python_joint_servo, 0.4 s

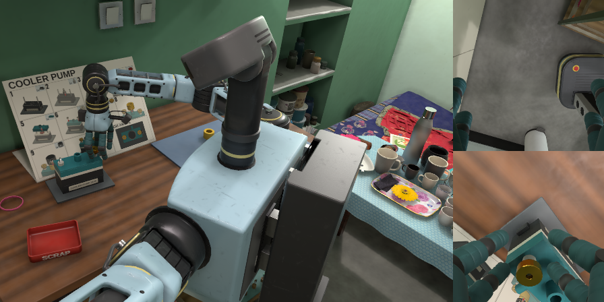R joints 82 38 -77 81 -98 97 106, 547 -206 114, 0 -1 -100, -42 91 0, 35, tips 18 -26 131, 19 26 131, -19 26 131, -19 -26 131. L joints 30 119 -27 112 -64 87 -83, 337 472 221, 0 0 -100, 0 -100 0, 112, tips 19 66 131, 19 -66 131, -19 -66 131, -19 66 131. Torso joints 639. Base. Camera -160 576 811, 32 -78 -55, -89 -44 11
right.servo_j([1.431, 0.670, -1.337, 1.416, -1.707, 1.700, 1.857])
right.gripper.move(0.035)
right.move_thumb(0.018, -0.026, 0.131)
right.move_index(0.019, 0.026, 0.131)
right.move_middle(-0.019, 0.026, 0.131)
right.move_ring(-0.019, -0.026, 0.131)
left.servo_j([0.530, 2.082, -0.467, 1.948, -1.120, 1.518, -1.455])
left.gripper.move(0.112)
left.move_thumb(0.019, 0.066, 0.131)
left.move_index(0.019, -0.066, 0.131)
left.move_middle(-0.019, -0.066, 0.131)
left.move_ring(-0.019, 0.066, 0.131)
torso.move(0.639)
base.move(0.000, 0.000, 0.000)

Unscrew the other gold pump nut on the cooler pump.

right.servo_j([1.412, 0.629, -1.307, 1.409, -1.730, 1.720, 2.694])
right.move_middle(-0.019, 0.027, 0.131)
